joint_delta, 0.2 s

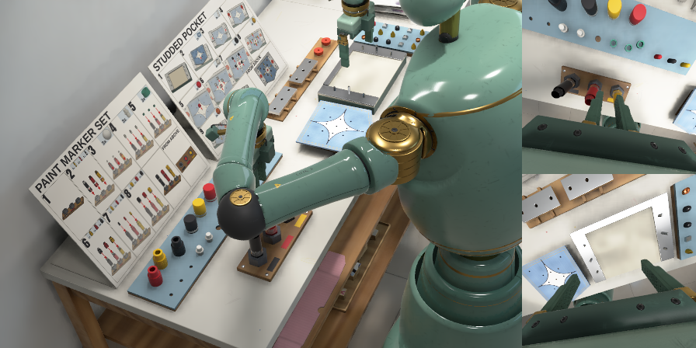R joints 103 54 -90 115 126 -110 96, 466 -242 143, 0 0 -100, 0 -100 0, 110. L joints 105 67 -91 128 128 -111 106, 406 282 151, 0 0 -100, 17 -98 0, 22. Torso joints 249. Base. Camera -441 1212 1379, 48 -54 -69, -81 -58 -11

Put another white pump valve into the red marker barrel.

L487522512426496490409500 B500500500
